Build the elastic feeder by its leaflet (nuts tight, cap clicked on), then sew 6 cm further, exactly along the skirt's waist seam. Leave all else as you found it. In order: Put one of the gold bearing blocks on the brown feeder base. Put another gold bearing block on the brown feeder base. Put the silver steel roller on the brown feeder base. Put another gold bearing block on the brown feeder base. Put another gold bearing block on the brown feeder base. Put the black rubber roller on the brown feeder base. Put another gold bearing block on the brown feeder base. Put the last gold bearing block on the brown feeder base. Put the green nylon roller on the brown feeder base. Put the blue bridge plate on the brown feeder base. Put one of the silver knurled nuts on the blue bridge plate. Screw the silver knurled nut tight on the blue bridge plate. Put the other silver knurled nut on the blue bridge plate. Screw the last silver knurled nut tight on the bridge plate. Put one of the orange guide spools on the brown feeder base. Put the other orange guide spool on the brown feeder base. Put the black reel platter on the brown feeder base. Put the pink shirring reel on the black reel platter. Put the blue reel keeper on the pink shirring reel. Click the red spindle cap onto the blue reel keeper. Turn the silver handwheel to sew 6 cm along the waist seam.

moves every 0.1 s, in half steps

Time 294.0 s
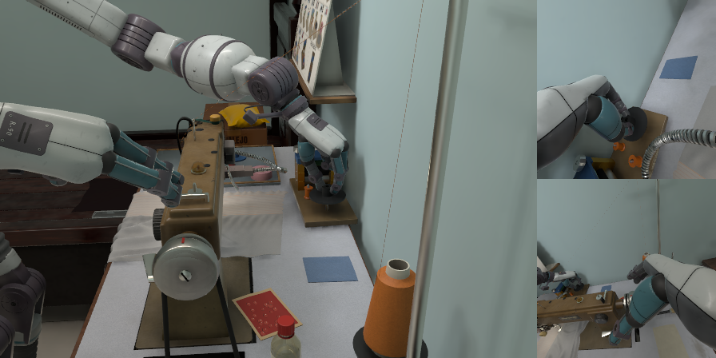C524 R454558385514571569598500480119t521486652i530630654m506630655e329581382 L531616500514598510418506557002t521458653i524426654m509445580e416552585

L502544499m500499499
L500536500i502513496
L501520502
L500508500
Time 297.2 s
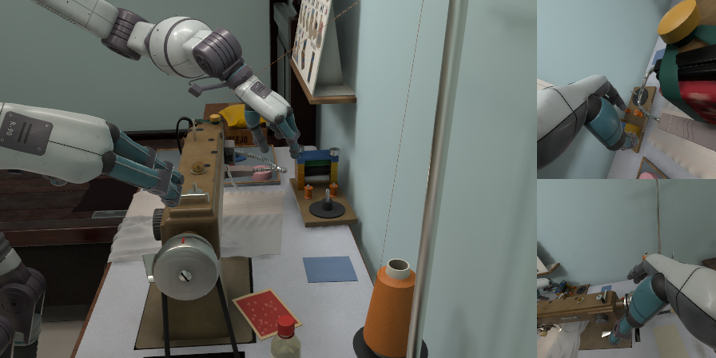C524 R454557385514571569598500480119t521486652i530630654m506630655e329581382 L503602523522595521419506559040t521483653i521400655m508445593e401550616

L444542597506502498500e434490581
L450548597506502498500
L461554591506502498500
L474556580
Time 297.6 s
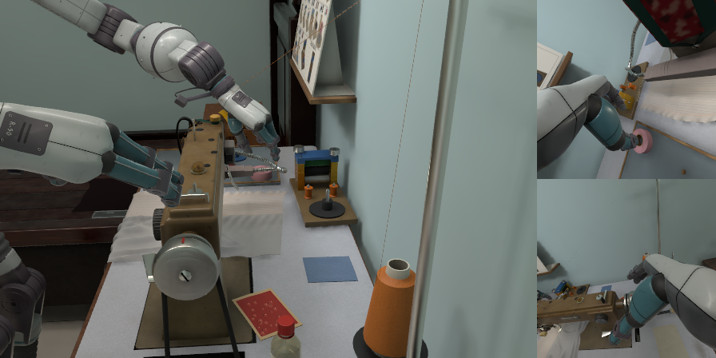C524 R454557385514571569598500480119t521486652i530630654m506630655e329581382 L493612544524594524420505560041t521484653i521400655m508445593e387549632

L488552559503500501500
L498540539
L499522517
L500508506
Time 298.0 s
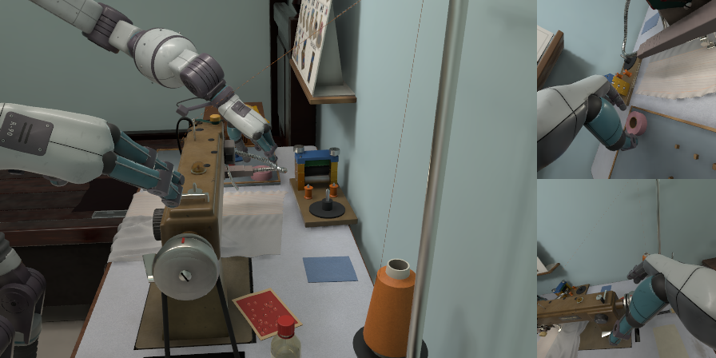C524 R454557385514571569598500480119t521486652i530630654m506630655e329581382 L492619551524594525420504560041t521484653i521400655m508445593e382548636

hold
L500500500
L500502500
L504514501
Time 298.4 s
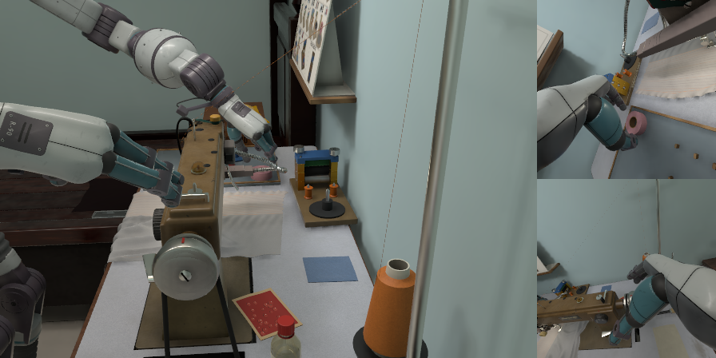C524 R454557385514571569598500480119t521486652i530630654m506630655e329581382 L492620551524594525420504560041t521484653i521400655m508445593e382549636

L507528502
L504534501
L504528501
L502516499
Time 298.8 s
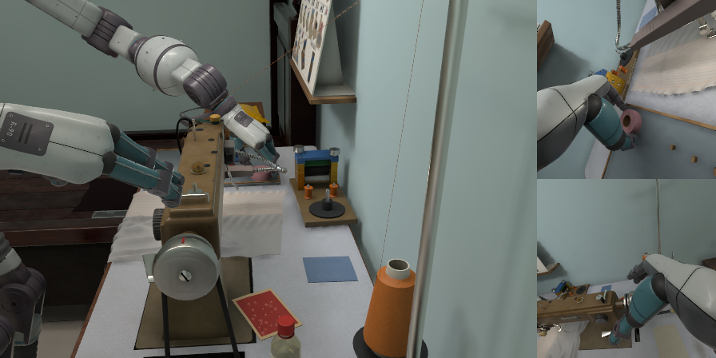C524 R454557385514571569598500480119t521486652i530630654m506630655e329581382 L494626551524594525420504560041t521484653i521400655m508445593e382551634

hold
L498502501
Lt500494500i500504500
Lt501493500i501505500
Li500505500
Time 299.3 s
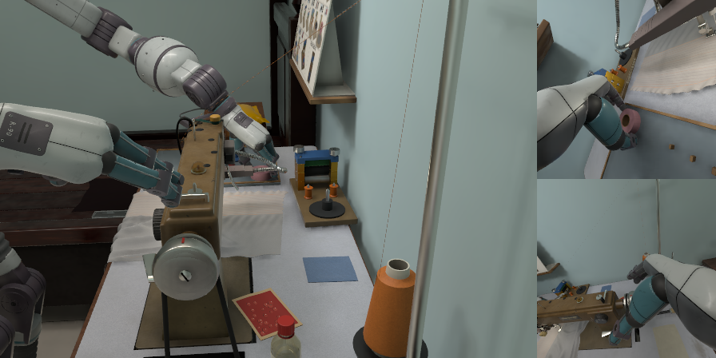C524 R454557385514571569598500480119t521486652i530630654m506630655e329581382 L493626551524594525420504560037t520481653i521403655m508445593e382551633

Lt501495500i500506500
Lt501496500i500506500
Lt501500500i500502500
Lt502494499i501507499m500500499
Lt502488498i502512498m501501496
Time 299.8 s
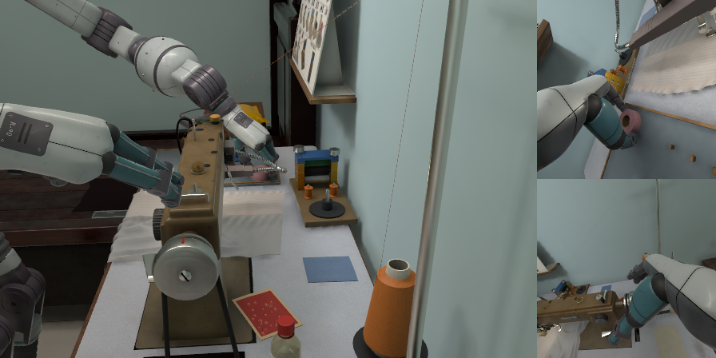C524 R454557385514571569598500480119t521486652i530630654m506630655e329581382 L493626551524594525420504560033t520480653i522408655m508445592e382551633

Lt502483498i502516497
Lm500500496
Lt502482497i502515497m500500496
L500490500m500500496
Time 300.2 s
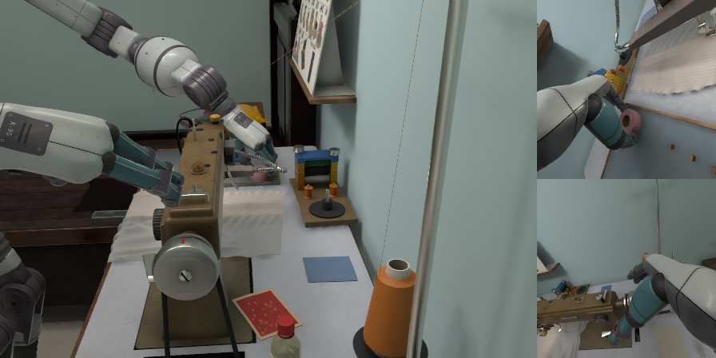C524 R454557385514571569598500480119t521486652i530630654m506630655e329581382 L493626551523594525420504560031t521479653i522409655m509446586e382551633

L499472498498502501500m500500496e504480513
L495446491500512500500
L487420479500528500500i502516497m500500496
L484408463500532500500
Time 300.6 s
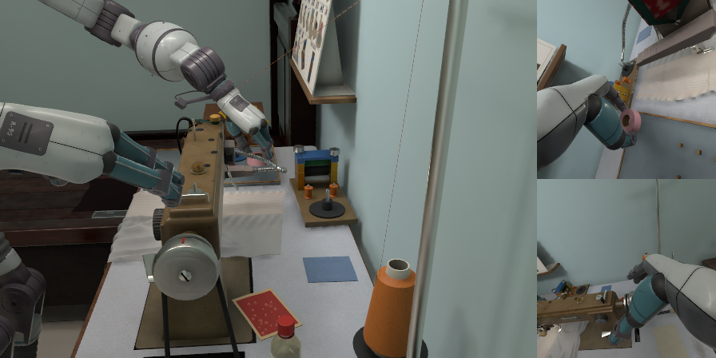C524 R454557385514571569598500480119t521486652i530630654m506630655e329581382 L492613548527594522429504570031t521478653i522408655m509446582e383544638

L494400451498524501500m500499497
L506406443499516503500
L517420442501510502500e548474480
L524440439
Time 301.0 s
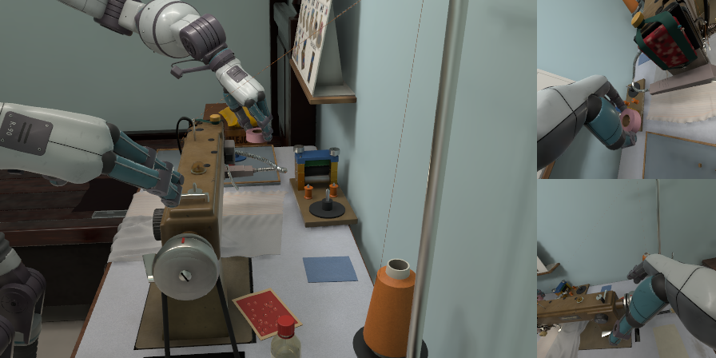C524 R454557385514571569598500480119t521486652i530630654m506630655e329581382 L493594536530594519437504578031t521478653i522408655m509445580e391537637

L536458437499502503500
L553478432499502503500
L574494425500502500500
L587512419
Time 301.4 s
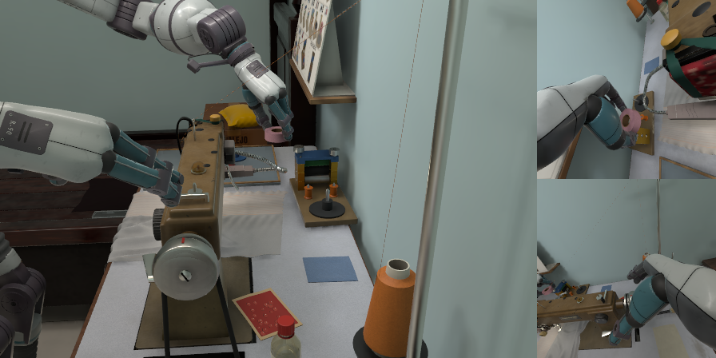C524 R454557385514571569598500480119t521486652i530630654m506630655e329581382 L506591520528594518438503578031t521478653i522408655m509445580e404538624

L593522419
L590530422e560508402
L583538426
L567548440
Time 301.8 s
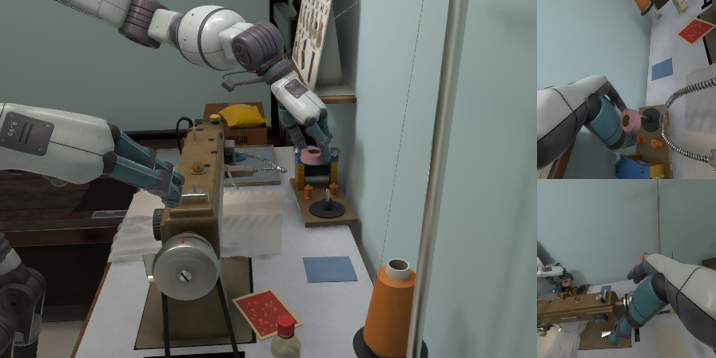C524 R454558385514571569598500480119t521486652i530630654m506630655e329581382 L525598503528594518438503578031t521478653i522408655m509445580e418540601

L545554458
L526556477
L512560492
L504560501
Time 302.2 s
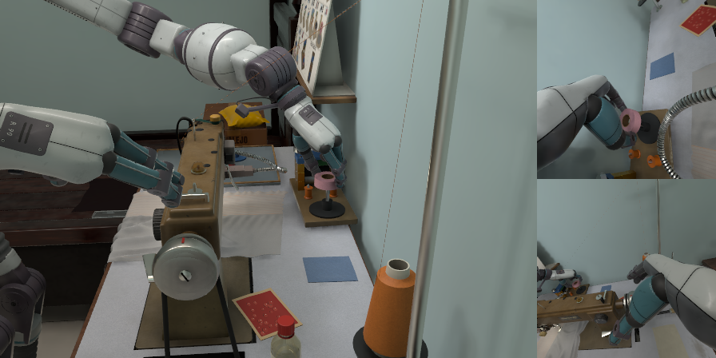C524 R454557385514571569598500480119t521486652i530630654m506630655e329581382 L530610499528594518438503578031t521478653i522408655m509445580e420544590

L501552504
L501532502
L500514500
L500504500
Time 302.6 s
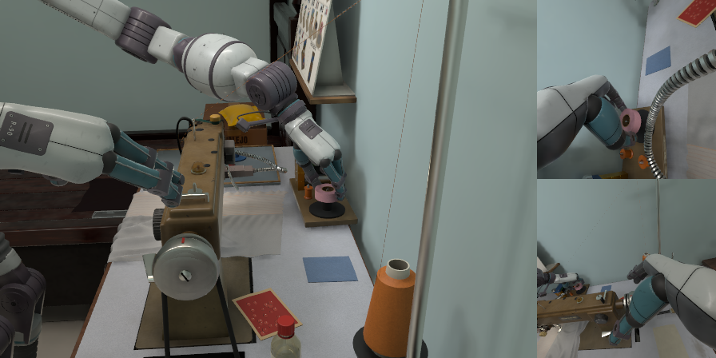C524 R454557385514571569598500480119t521486652i530630654m506630655e329581382 L531616499529594518438504578031t521478653i522408655m509445580e419547588

hold
hold
L500502500
L501506502
L499510503501502497500
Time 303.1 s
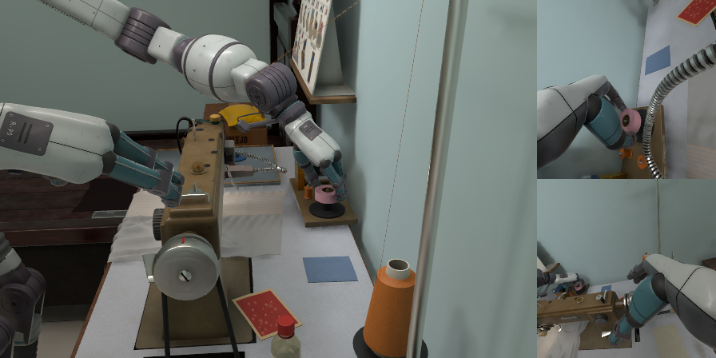C524 R454557385514571569598500480119t521486652i530630654m506630655e329581382 L531617499529594518438504579031t521478653i522408655m509445580e419547588

L499512503
L501510502
L501508502
L498510501
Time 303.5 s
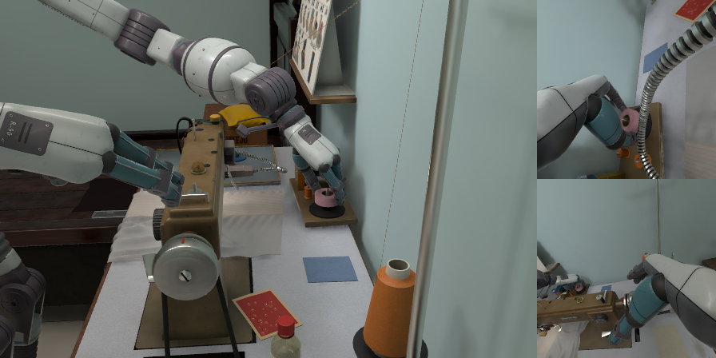C524 R454557385514571569598500480119t521486652i530630654m506630655e329581382 L531619500530594518439504579031t521478653i522408655m509445580e418548587

L498512501
L500510500
L500510500
L500510500
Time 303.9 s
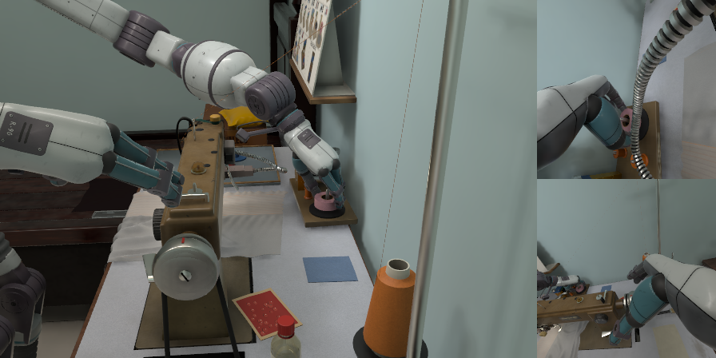C524 R454557385514571569598500480119t521486652i530630654m506630655e329581382 L531622500530594518439504579031t521478653i522408655m509445580e418549587

L500510500
L502510499
L500512500e503496497
L500508500e504496499
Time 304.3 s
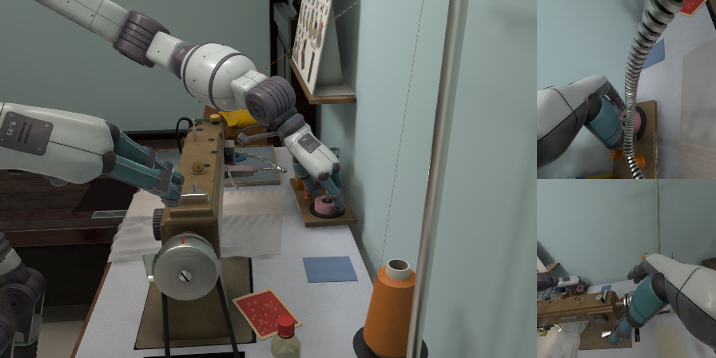C524 R454557385514571569598500480119t521486652i530630654m506630655e329581382 L531624500530594519439504579031t521478653i522408655m509445580e418549586

L501504502
hold
L500500500
hold
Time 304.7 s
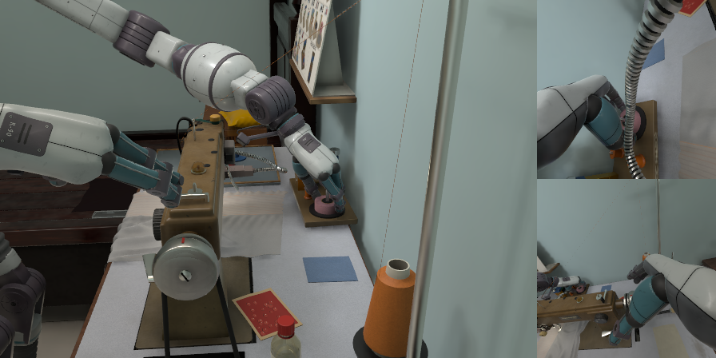C524 R454558385514571569598500480119t521486652i530630654m506630655e329581382 L531624500530594519439504579031t520478653i522408655m509445580e418549586

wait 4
Lt501490499i501510499
L500502500t500498500i500502500
Lt500501500i500499500
hold
Lt500501500
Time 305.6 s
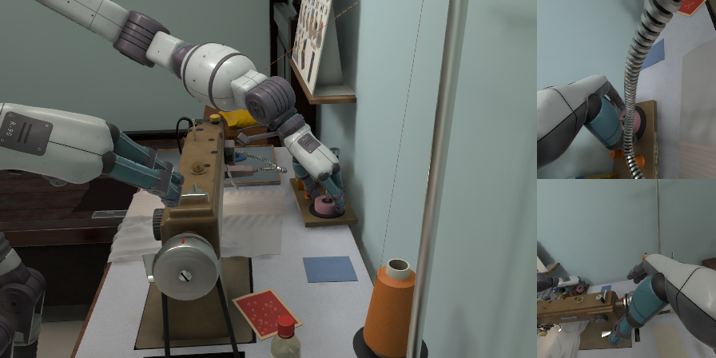C524 R454557385514571569598500480119t521486652i530630654m506630655e329581382 L531624500530594518439504579034t520480653i521406655m509445580e418549586

Li500499500
Lt500504500i500496500
Lt501507500i500491500m500501505
Lt501505500i500494500m500500507
Lt501502500m500500507
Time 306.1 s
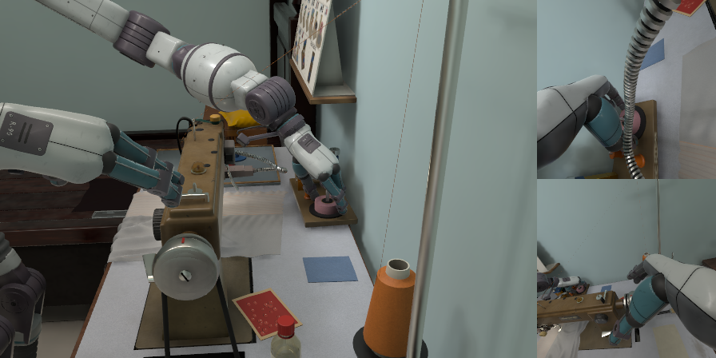C524 R454557385514571569598500480119t521486652i530630654m506630655e329581382 L531624500530594518439504579043t521486653i521399655m509446584e418549586

Lm500500507
R500500500 Lm500500506
L500494500m500500504
L499478503m500500503
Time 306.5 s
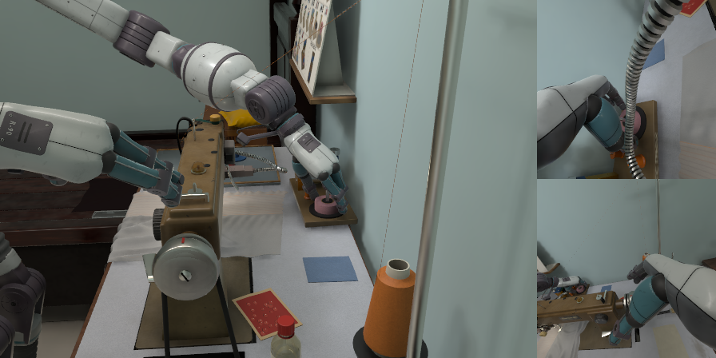C524 R454557385514571569598500480119t521486652i530630654m506630655e329581382 L531623500530594518439504579043t521486653i521399655m509446591e418549586

L495458504m500500502
L491438505
L485430507
L482432510
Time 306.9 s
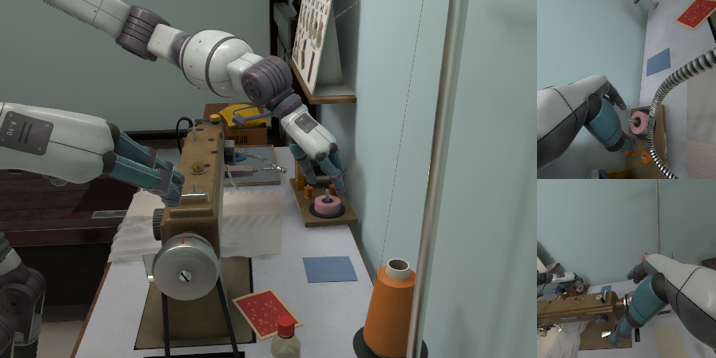C524 R454557385514571569598500480119t521486652i530630654m506630655e329581382 L529611501530593518439504579043t521486653i521399655m509446593e418546592

L475444514
L465458528501498502500
L454472545499496503500t500497500i500503500e476488563
L439488564t500493500i500506500
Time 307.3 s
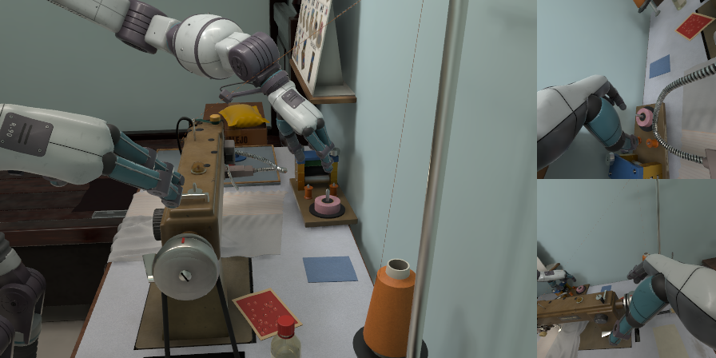C524 R454558385514571569598500480119t521486652i530630654m506630655e329581382 L521601507530594519438504578042t521485653i521399655m509446593e415543603

L430502580499498503500t500490500i500509500
L422516589499496503500t500489500i501510500
L421522592499494503500t500490500i501511500
L419526592499492503500t500492500i501506500
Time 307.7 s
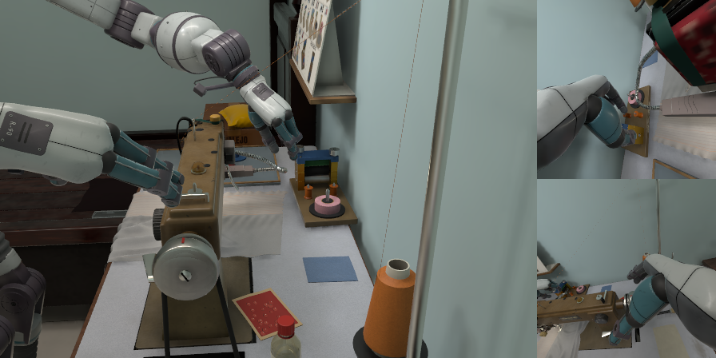C524 R454557385514571569598500480119t521486652i530630654m506630655e329581382 L505603525529594519435505576024t521473653i522411655m509446593e401544623

L421526593497490503500t500498500i500505500
L425526597496488506500t500498500e421482581
L428526600494482506500i500504500m500500499e420478575
L430524601492476507500t500501500i500501500e415480568
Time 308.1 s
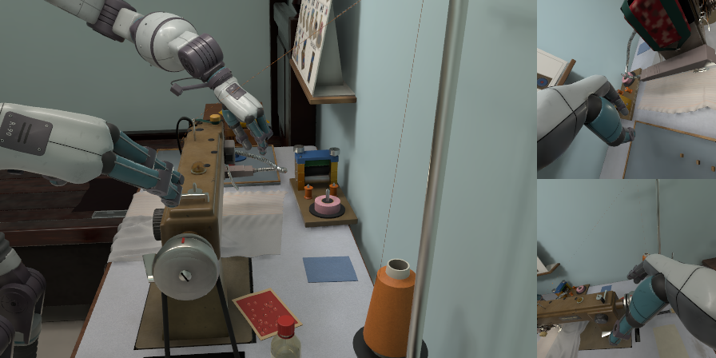C524 R454557385514571569598500480119t521486652i530630654m506630655e329581382 L488608546525595518428506569018t521469653i523417655m509446593e383541641

L433524604490470508500t500499500e414478564
L437522607487462506500i500499500e413474561
L447522606487462504500m500500501
L469524599491472503500t500499500
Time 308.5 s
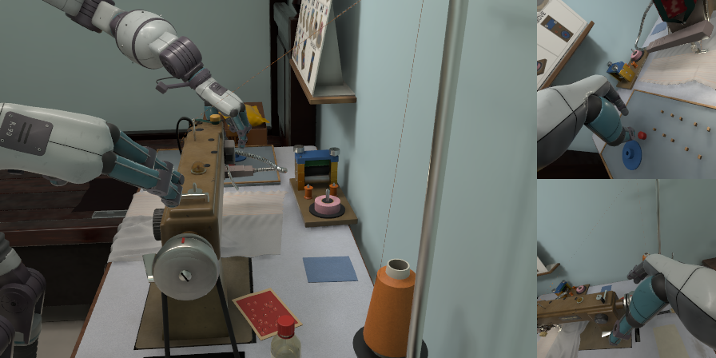C524 R454557385514571569598500480119t521486652i530630654m506630655e329581382 L474613569517598514412508548017t521469653i523417655m509446593e364535654

L491528587495482504500
L509528566
L514522542
L508512518
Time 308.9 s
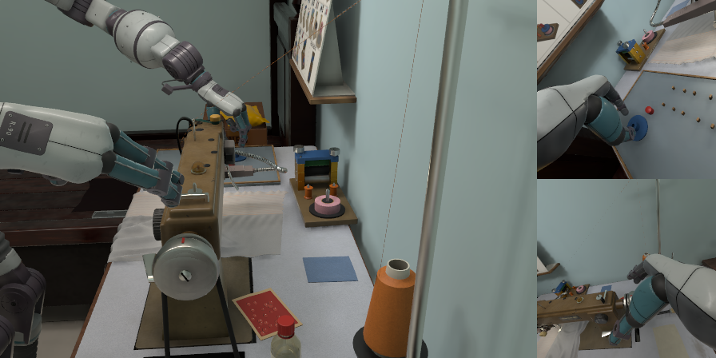C524 R454557385514571569598500480119t521486652i530630654m506630655e329581382 L474619584514598512409508541017t521468653i523416655m509446593e358532658

hold
hold
hold
hold
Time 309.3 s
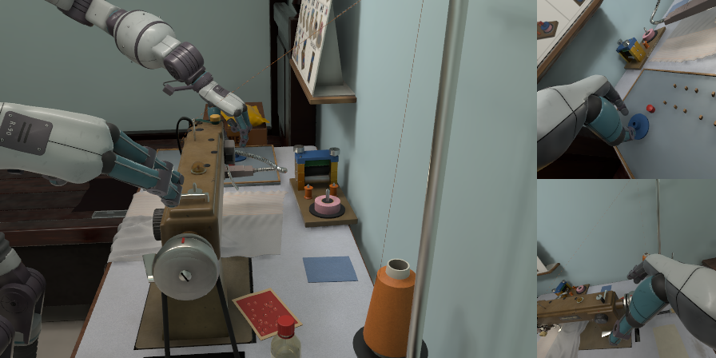C524 R454557385514571569598500480119t521486652i530630654m506630655e329581382 L475619585514598513409508541017t521468653i523416655m509446593e358532658

L501516502
L501530502
L500536500
L500530500
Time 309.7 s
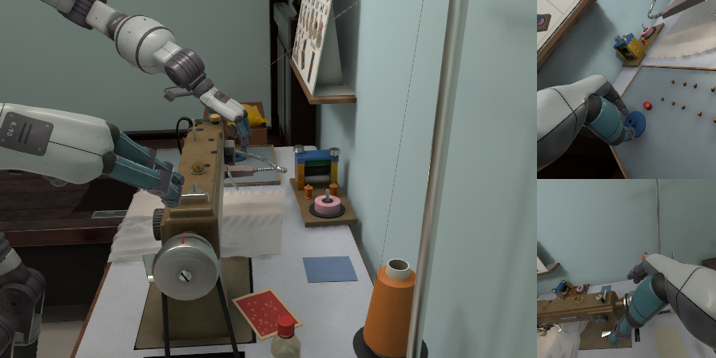C524 R454557385514571569598500480119t521486652i530630654m506630655e329581382 L475624585514598513409507541017t521468653i523416655m509446593e359534656

L501518502
hold
Li500502500
Li500506500
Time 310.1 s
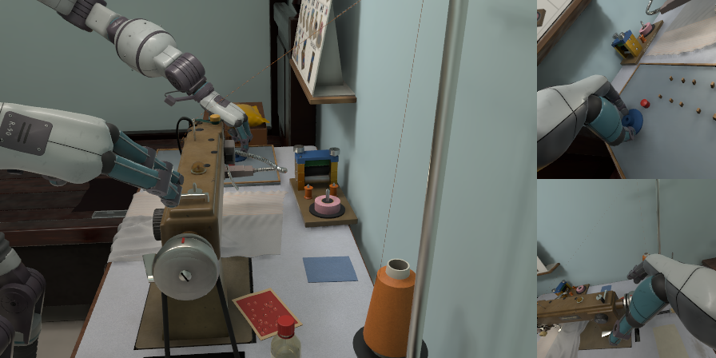C524 R454557385514571569598500480119t521486652i530630654m506630655e329581382 L475626585514598513409507541016t521468653i523417655m509446593e359535656

hold
L500502500i501506500
Li501507500
Li501507500
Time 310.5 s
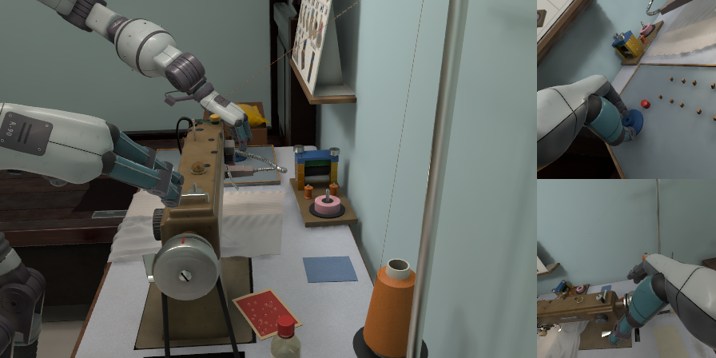C524 R454557385514571569598500480119t521486652i530630654m506630655e329581382 L475626585514598513409508540014t521469653i523423656m509446593e359536656

hold
Lt500493499i501508498m500500499
Lt501487497i502513495m500501496
Lt502482496i503517494
Lm500500496
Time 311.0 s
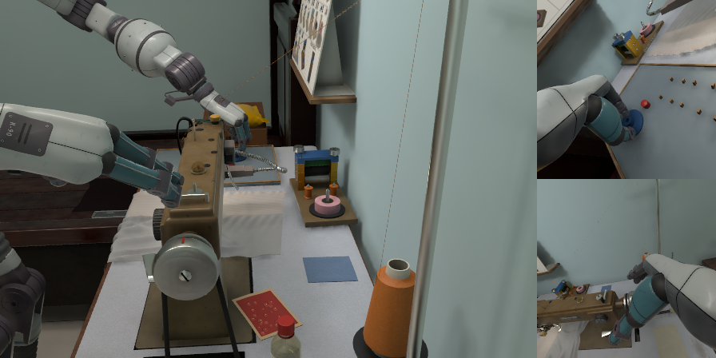C524 R454558385514571569598500480119t521486652i530630654m506630655e329581382 L475626585514598513409508540013t521468653i524425655m509446590e358536656

L498502501500500500500t503482496i503517495m500500496
Lm500500496
Lm500500496
hold
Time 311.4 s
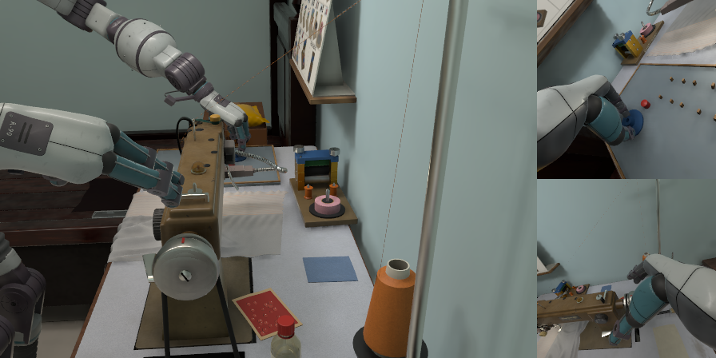C524 R454557385514571569598500480119t521486652i530630654m506630655e329581382 L475626585514598513409508540012t520468654i524425655m509446585e358536656

Lm500500496
L500500500
L499486498m500500496
L501468491t503484496i501514495m500499497
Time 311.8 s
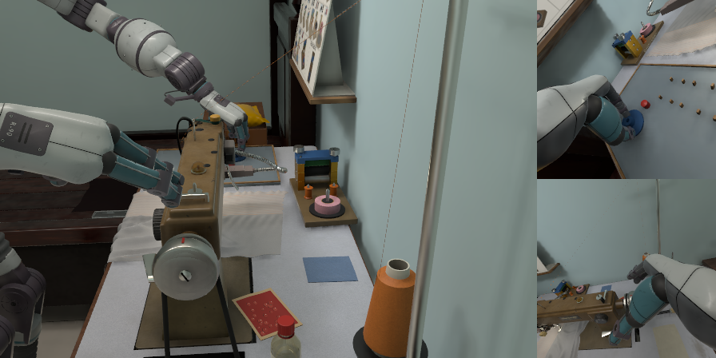C524 R454558385514571569598500480119t521486652i530630654m506630655e329581382 L475625585514598513409508540012t520469654i524426655m509446581e358535656

L504454475t503489498i501508498
L508452453t503490498i501507498m500498499e523496494
L515448425t503489498
L524444406
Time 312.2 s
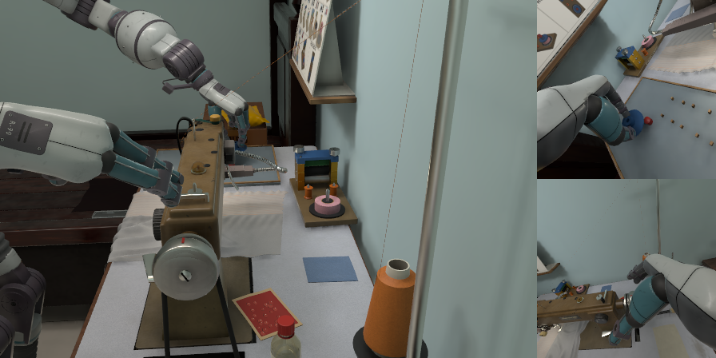C524 R454557385514571569598500480119t521486652i530630654m506630655e329581382 L476614575514598513409508540014t521469654i524425655m509444579e363535654

L528442394
L529444391
L534448392e570534439
L538454393e577530432
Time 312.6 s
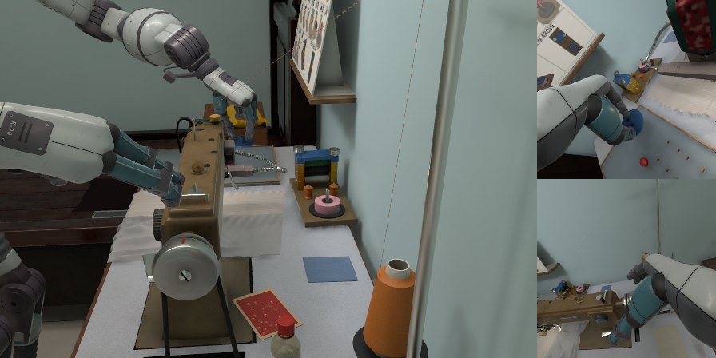C524 R454557385514571569598500480119t521486652i530630654m506630655e329581382 L483602551514598513409508540014t521469654i524425655m509444579e377543643

L546456396e579528426
L551460399e577526422
L556458401e578518417
L556464401e575512414
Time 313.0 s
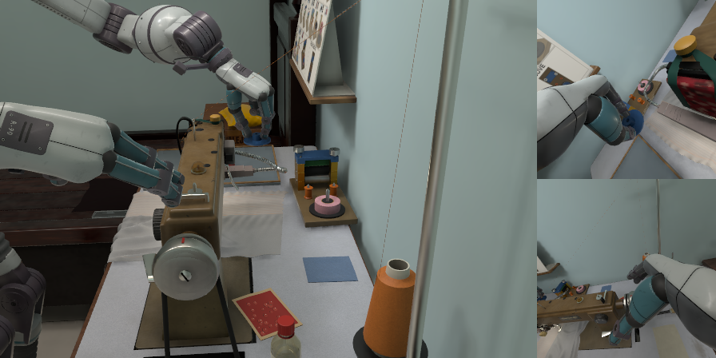C524 R454557385514571569598500480119t521486652i530630654m506630655e329581382 L494593529514598513409507540014t521469654i524425655m509444579e394548625

L558472403e572508411
L562480408t502487497i501510497e565504411
L563496422t502486497i501511497e555504419
L564510439t503484496i502513496e543502427
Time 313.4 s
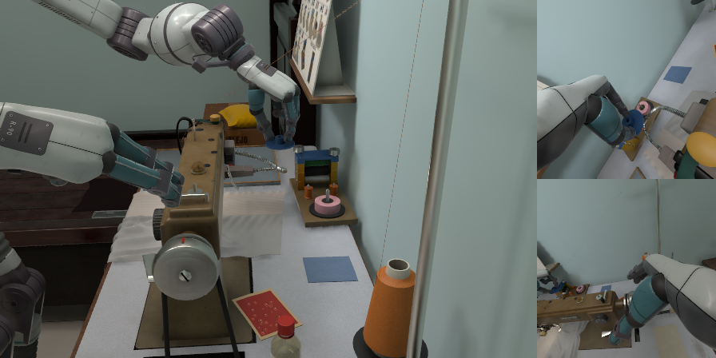C524 R454557385514571569598500480119t521486652i530630654m506630655e329581382 L507589509513598513409507540014t521469654i524425655m509444579e409549606

L563530456t503482496i502514496e532504437
L566546470t503481495i503516495
L568568484
L569580492
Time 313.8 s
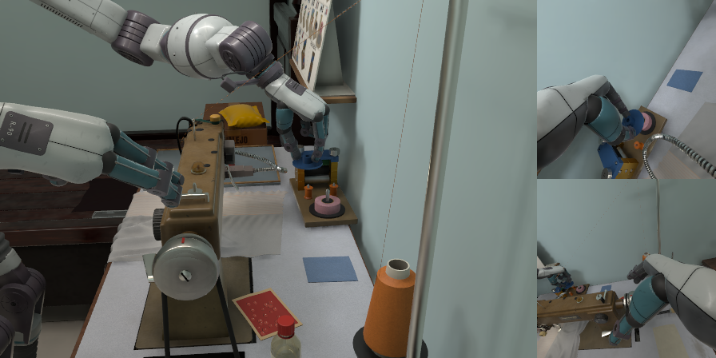C524 R454557385514571569598500480119t521486652i530630654m506630655e329581382 L522598501513598513409507540013t522468654i524425656m509444579e415550592

L554570499
L536552501
L518528503
hold
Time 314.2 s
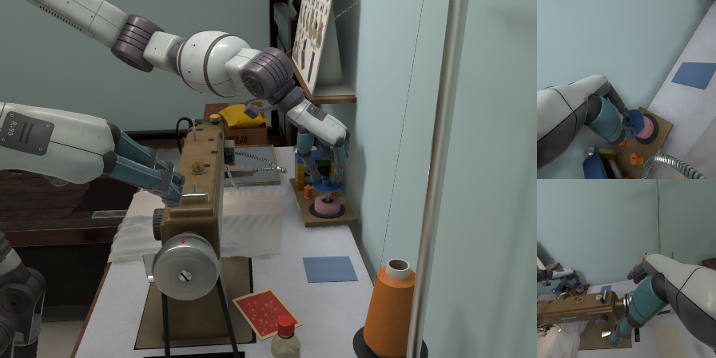C524 R454557385514571569598500480119t521486652i530630654m506630655e329581382 L531609500513598513409507540013t522468654i524425656m509444579e417552584

Lt502484496i501513496
Lt502488497i500509497
Lt502490498i500507498
Li501507498
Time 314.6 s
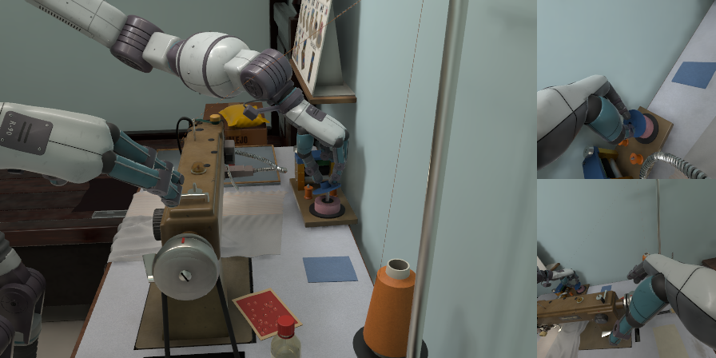C524 R454557385514571569598500480119t521486652i530630654m506630655e329581382 L530610501514598513409508540002t523460652i525431654m509444579e416552584

L501502497498500501500t499498500i501503499m500501501
L500500500500500500500t498505502i499496502m499502514
Lt498501502i499499502
Lt499497501i500501501m500500510
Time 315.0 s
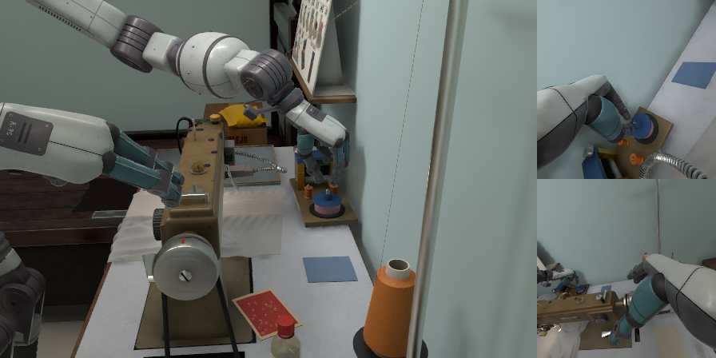C524 R454557385514571569598500480119t521486652i530630654m506630655e329581382 L530610501514598513409508540003t522462653i524429655m508446590e416552584

Lt500494500i501506500
Lt500493500
Lt500497500i500501500
Lt500502500i499489501
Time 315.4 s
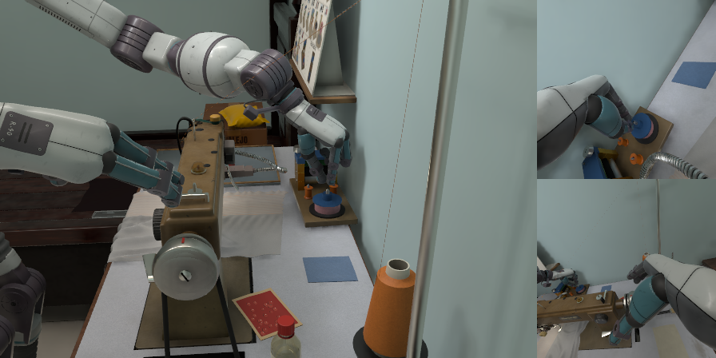C524 R454557385514571569598500480119t521486652i530630654m506630655e329581382 L530610501514598513409508540000t522454654i525435655m509446593e416552584

Lt500507500i498487500
Lt500510500i498483501
Lt500511500i499487499
Li499492499
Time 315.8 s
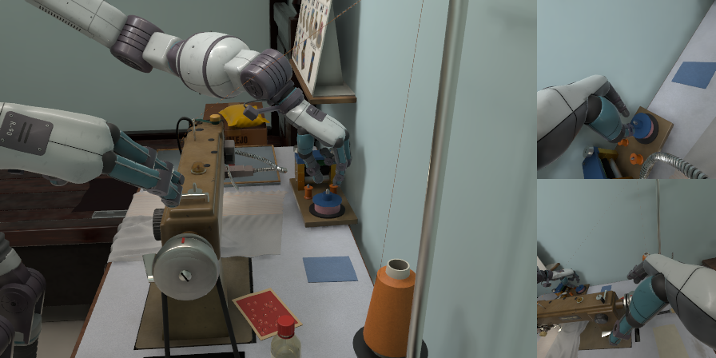C524 R454557385514571569598500480119t521486652i530630654m506630655e329581382 L530610501514598513409508540012t521464654i523418656m509446593e416552584

hold
hold
hold
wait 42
L490484501
